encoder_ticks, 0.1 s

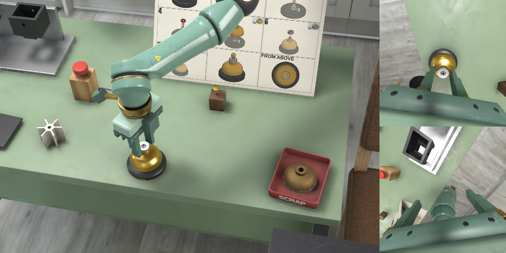R joints 108 25 -114 97 -104 83 -136, 469 -105 254, 0 0 -100, 0 -100 0, 110. L joints 51 33 -30 46 75 -102 141, 545 439 72, 0 0 -100, -92 -40 0, 36. Torso joints 381. Base. Camera 852 1260 1114, -30 -58 -75, -85 52 -6
3277,2329,749,3155,864,2997,504,110,2627,2418,1710,2567,2901,888,3650,36,381,0,0,2048

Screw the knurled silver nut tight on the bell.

3277,2329,749,3155,864,2997,505,110,2625,2419,1712,2572,2902,885,3660,36,381,0,0,2048
